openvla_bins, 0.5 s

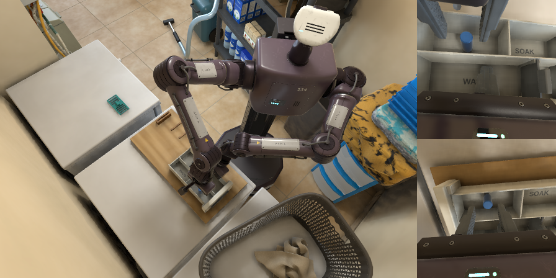R -30 203 1078, -3 44 90, -69 -65 30, 40. L -22 172 1151, -54 63 56, -63 -74 22, 0. Base. Camera 1149, 3 -44 -90

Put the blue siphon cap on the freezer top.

125 138 149 128 128 128 92 128 128 128 128 128 128 0 128 128 128
